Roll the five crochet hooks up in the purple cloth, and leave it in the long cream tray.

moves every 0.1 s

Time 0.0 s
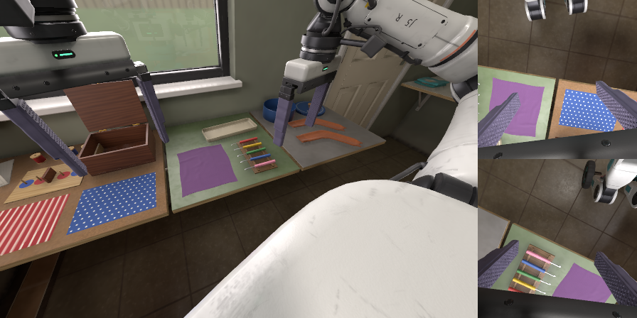C543 R536562339501600501423501436128e604520317 L446549307502600502424503435128e416497241 E460543

hold
B501500497
B503500488
B507500475
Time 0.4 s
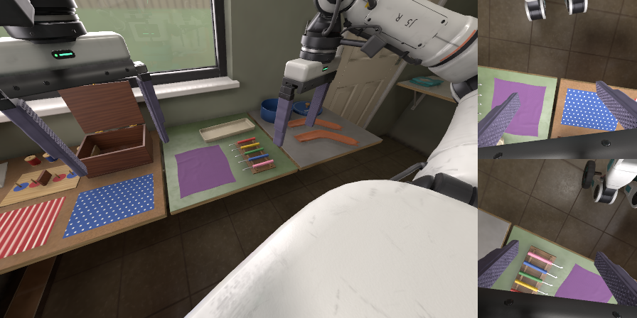C544 R537563340501600501424501436128e604521319 L447550307502600502424503435128e417499239 E460543

B510500463
R501500500 L501500501 B513499453
R501500500 L501500501 B516499444
B518499436
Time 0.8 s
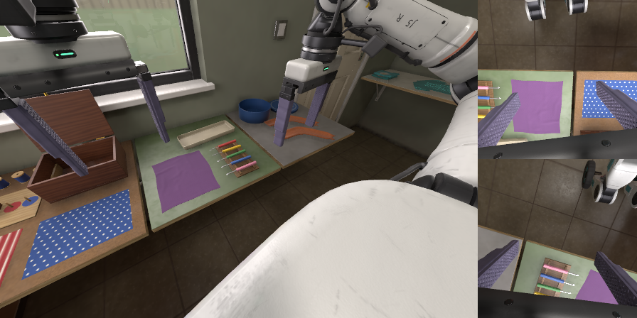C543 R544565340500600502422501438128e609524318 L453553310502600502422503437128e421501242 E460543

B519499431
R501500500 B520499427
L501500500 B520499425
B520498426
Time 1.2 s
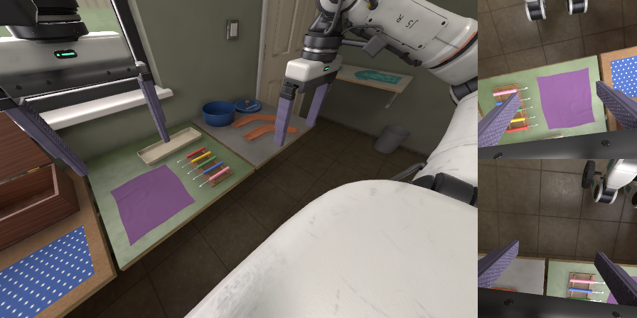C543 R537565342500600501422501438128e601524320 L446553312502600502422502437128e414501243 E460543

B520498429
B519499434
B516499440
B514499448
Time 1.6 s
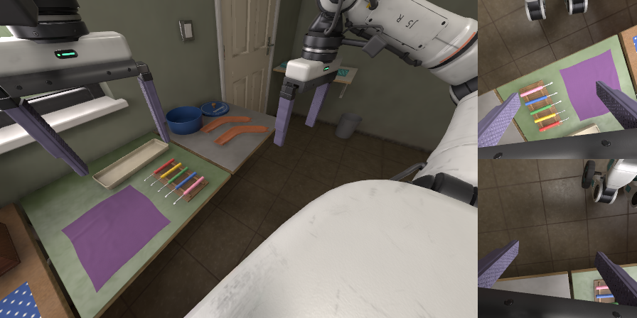C543 R539556338500600501422501437128e605515316 L449544307502600502423502436128e417492239 E460543

B511500458
R499500500 L499500500 B508500469
B505500481
L499500499 B503500493
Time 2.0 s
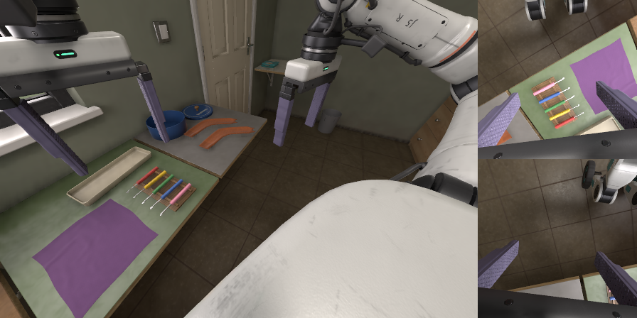C544 R537561338500600501423501436128e605520316 L447549306502600502424502435128e417497240 E460543

R499500500 L499500499 B506500508
B514500525
B523501541
R497501501 B530502554
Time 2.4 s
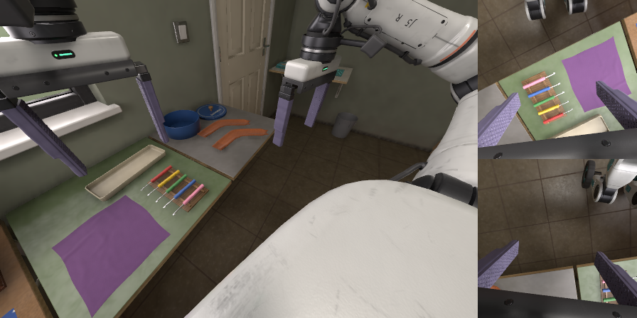C543 R532563342500600501425501433128e603521319 L443550306501600502426502433128e416498240 E460543

L498501500 B534502562
R499500500 B536502564
B534502561
B530501554
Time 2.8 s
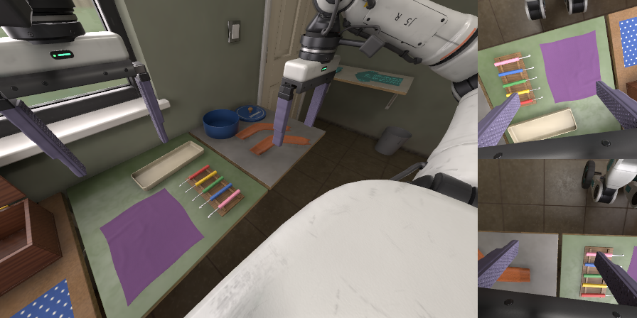C543 R537563339501600501423501436128e605520317 L447551306502600502424503435128e417498240 E460543

B523501542
B514501526
R502499499 L502499499
L503499499
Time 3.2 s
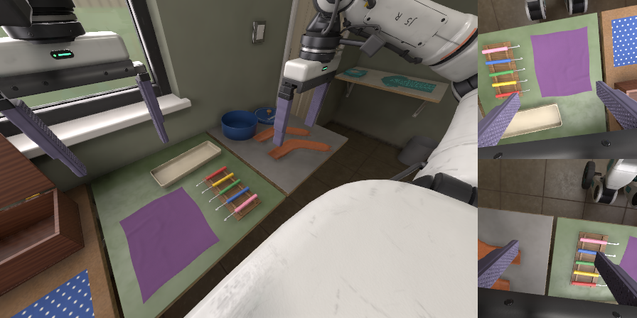C543 R534559339501600501424501435128e601517318 L444548305502600502425503434128e415496238 E460543

hold
hold
hold
R500500500
hold
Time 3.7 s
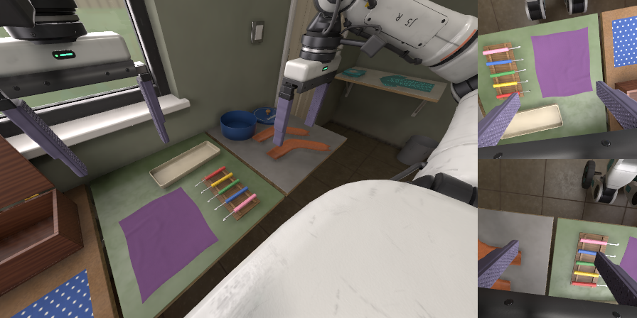C543 R533559339500600501424501435128e601518318 L444547305502600502425502434128e414495239 E460543

hold
hold
E510503
E535510
E567519
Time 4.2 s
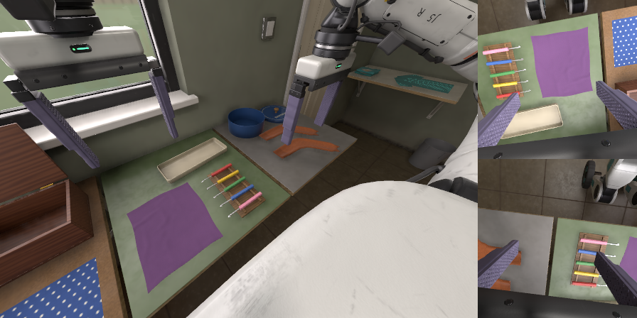C544 R538559338501600501421501438128e605517313 L447547308502600502422503438128e415495243 E465545

E591526
E597528
E581524
E550515
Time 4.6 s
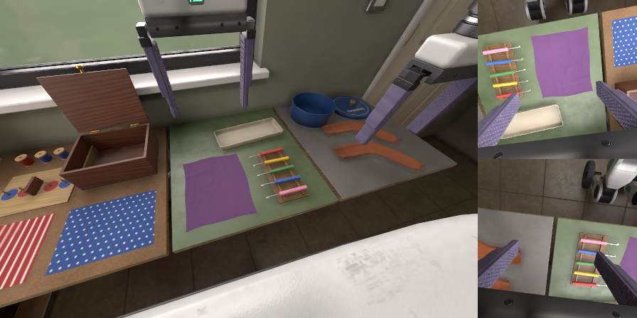C551 R580559315501600501403501475128e632517266 L485547324502600501404503474128e429495277 E485551

hold
hold
hold
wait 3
L499501500500499500500
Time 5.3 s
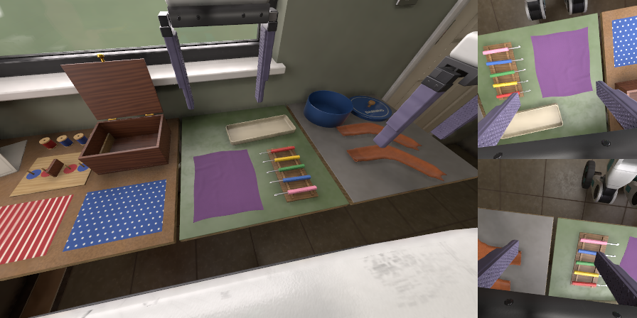C552 R587559306501600501402501483128e634517252 L493547322502600501402503482128e433495280 E490552

L497501499500498500496
L495502499500496499500
L494503499499495499492
L491505499499493499500
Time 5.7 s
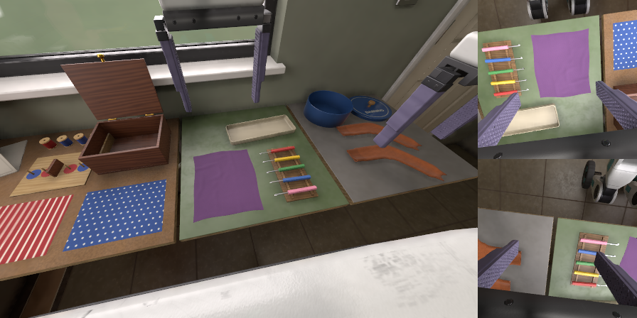C552 R587559306501600501402501483128e634517253 L491548322503600500403503476120e431495280 E490552

L489506498499492499494
L488507498499490499500
L487508498499489499494
L485508497499488499500
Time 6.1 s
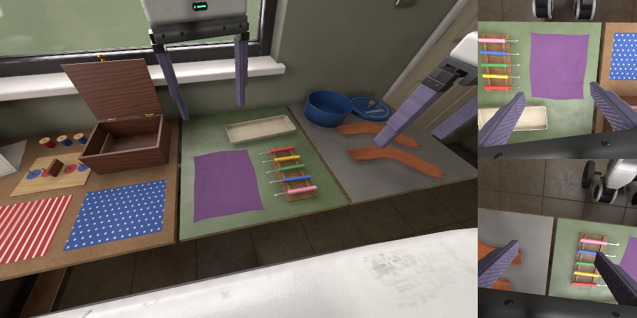C552 R587559306501600501402501483128e634517252 L486551321505600500407504464108e424496279 E490552

L483508497499486498492
L482509497499485498500
L480510497498485498492
L480510497498485498500
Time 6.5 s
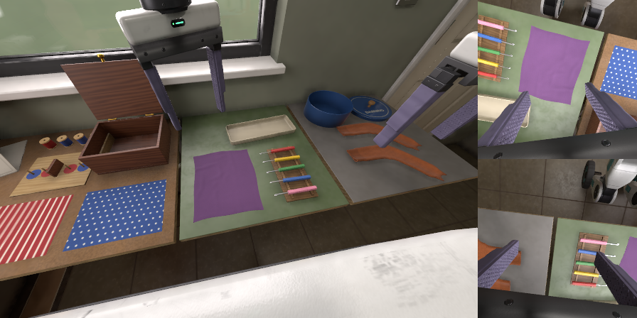C552 R587559306501600501402501483128e635517252 L477555319508600499419506442092e415498276 E490552

L479511497498484498492
L479511497498483498500e478502489
L479511497499483498492
L479511496499483498500
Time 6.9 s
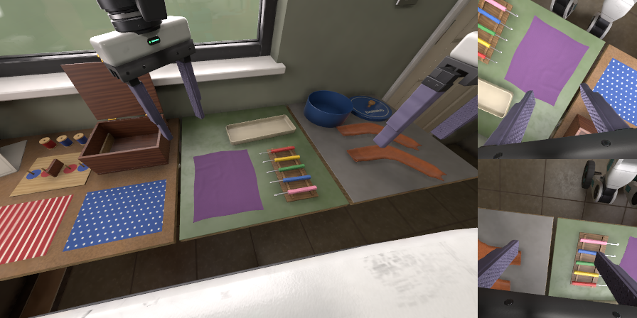C552 R587559306501600501402501483128e635517252 L469560317511599499434507425077e404500272 E490552

L479512496498483498491
L479512496498483498500
L479511496498483498492
L480511496498483498500
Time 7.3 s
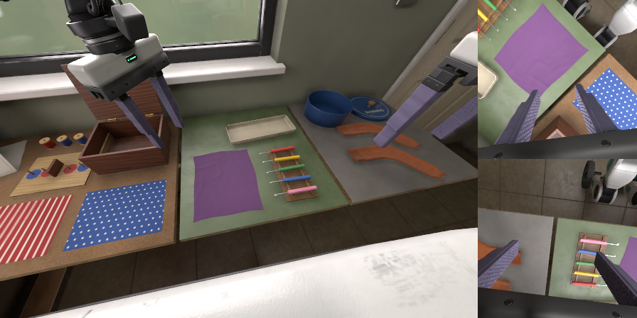C552 R587559306501600501402501483128e634517252 L460565315514599501456507410060e395503266 E490552

L480511496499483498493
L480511497499484498500
L480510497498485499493
L482509497498486499500e488502487
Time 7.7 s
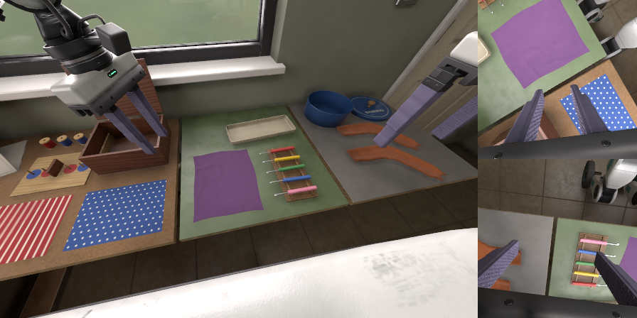C552 R587559306501600501402501483128e635517253 L451570313517598503481506402045e387506260 E490552

L483509498499486498495
L484508498499487498500
L485508498499489499496
L487507499499490499500
